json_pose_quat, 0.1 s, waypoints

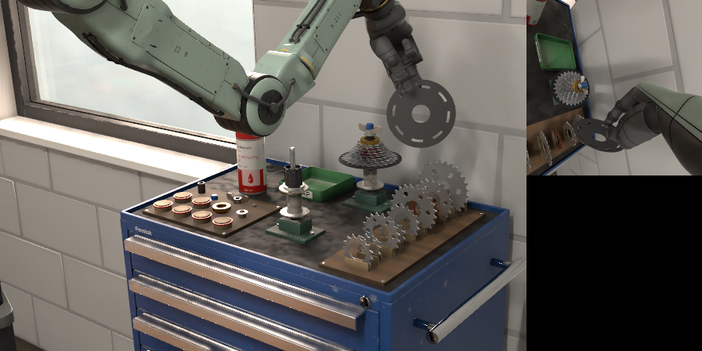R 776 201 268, 25 -42 -87, 61 77 -20, 0, tips 19 47 148, 32 61 150, 3 62 149, -14 52 67. Base. Camera -190 -1109 656, 42 85 -33, 89 -46 -5
{"arm": {"position": [0.776, 0.201, 0.268], "rotation": [0.188, 0.296, 0.921, -0.167], "gripper": 0.000, "thumb": [0.019, 0.047, 0.148], "index": [0.032, 0.061, 0.150], "middle": [0.003, 0.062, 0.149], "ring": [-0.014, 0.052, 0.067]}, "base": [0.000, 0.000, 0.000]}

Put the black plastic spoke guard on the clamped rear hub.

{"arm": {"position": [0.740, 0.209, 0.266], "rotation": [0.247, 0.192, 0.922, -0.228], "thumb": [0.019, 0.082, 0.130], "index": [0.026, 0.041, 0.139], "middle": [0.006, 0.049, 0.141]}}
